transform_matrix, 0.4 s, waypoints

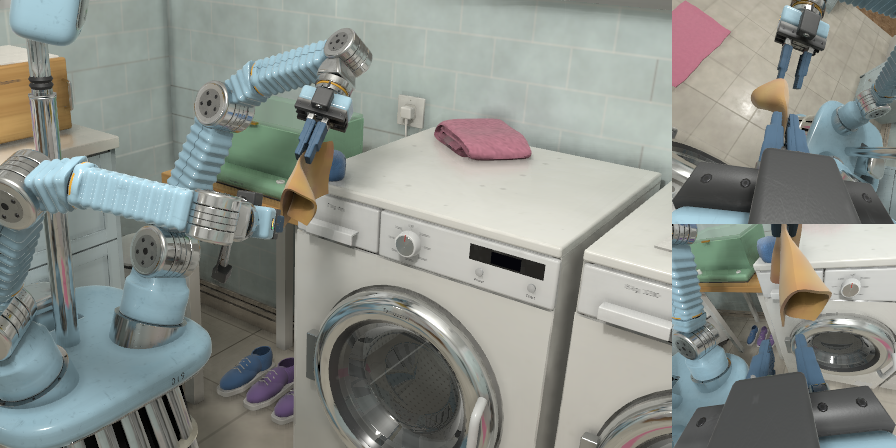R 467 86 36, -31 87 -38, 94 34 1, 28. L 450 205 129, 12 -71 -69, -92 -34 18, 7. Camera 1328 -876 545, -56 75 -37, 80 61 3
right matrix: -0.133 0.941 -0.310 0.467 0.353 0.338 0.873 0.086 0.926 0.007 -0.377 0.036; gripper: 0.028
left matrix: 0.363 -0.924 0.122 0.450 -0.619 -0.337 -0.709 0.205 0.696 0.182 -0.694 0.129; gripper: 0.007

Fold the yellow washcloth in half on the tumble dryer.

right matrix: -0.132 0.941 -0.311 0.467 0.353 0.338 0.872 0.086 0.926 0.006 -0.377 0.036; gripper: 0.031
left matrix: 0.361 -0.925 0.120 0.450 -0.620 -0.334 -0.710 0.205 0.697 0.182 -0.694 0.129; gripper: 0.000
